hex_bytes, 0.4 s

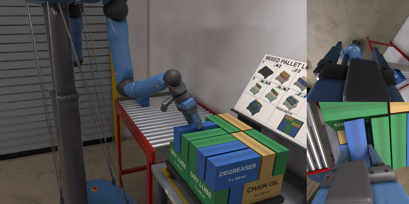R 181 470 1021, 46 89 -3, 35 -21 -91, 61. L -630 495 2053, 0 100 0, 93 0 38, 94. Base. Camera 687, 0 34 94, 100 -1 0

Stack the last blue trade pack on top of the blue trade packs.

8958486DB8008008005AA800800800800800800000800800800
